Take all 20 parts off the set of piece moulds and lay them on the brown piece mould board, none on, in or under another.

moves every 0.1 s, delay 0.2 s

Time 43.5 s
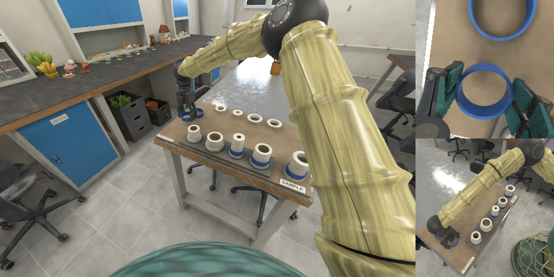C542 R471623428500600499588499453069e542514345

R500513500
R500506500
hold
hold
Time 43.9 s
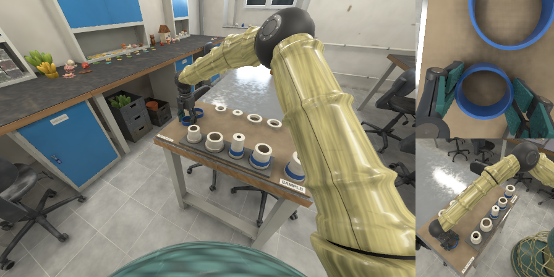C542 R470628429500600499588500453069e541516347

hold
R500500500500500500515
hold
hold
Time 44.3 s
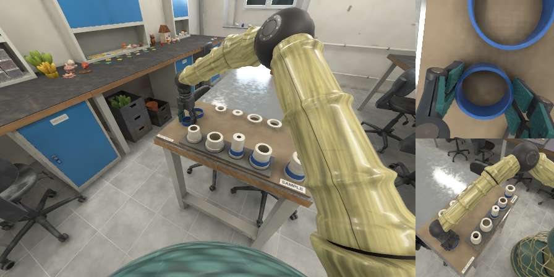C542 R471628429500600499588500453069e542516347

hold
R499497500
R499486500
R501474499
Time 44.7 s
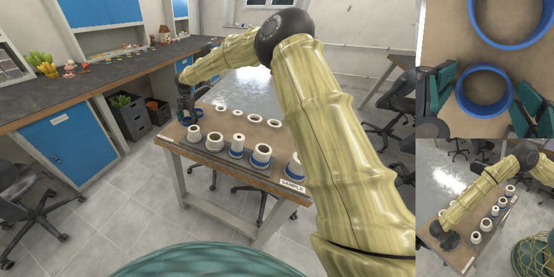C542 R471627429500600499588500453084e541516347

R505468495
R510469489e515478488
R519470479e525471484
R529473470e532465478
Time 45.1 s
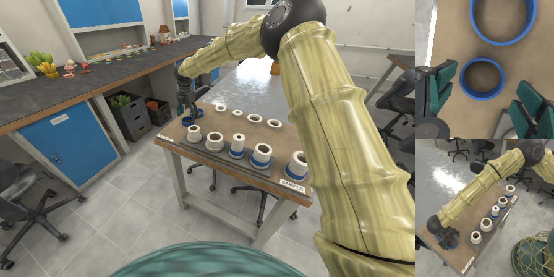C542 R474613425500600500588500453084e545508342

R535476464500500500500e536464474
R537481462e537467473
R538484461e537470472
R538486461499500500495e536472471
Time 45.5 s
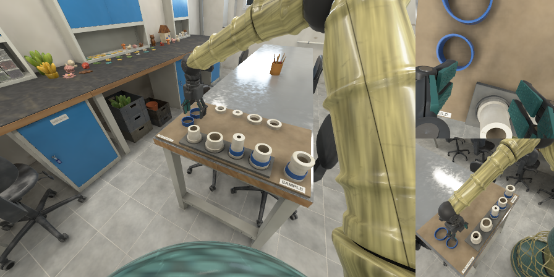C542 R487604412500600501588501453084e560493332

R539487460e536475470
R539488460e536478469
R539490460e536480469
R539491460e536482468
